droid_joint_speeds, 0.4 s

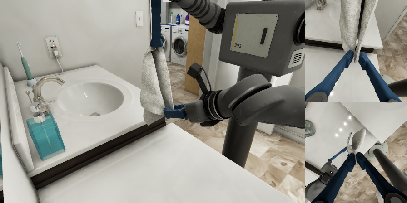R joints 113 -5 -90 43 -123 135 31, 601 40 1211, 0 -1 -100, -53 -85 1, 3. L joints 63 47 -61 89 -80 71 -79, 589 106 1014, 7 -86 -51, -100 -9 1, 16. Camera 873 480 1301, -44 -76 -47, -86 51 -3

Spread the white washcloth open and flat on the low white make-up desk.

[0.00, 0.00, 0.00, 0.00, 0.00, 0.00, 0.00, 1.00, -0.01, -0.02, -0.01, -0.01, -0.01, -0.02, 0.00, 1.00]
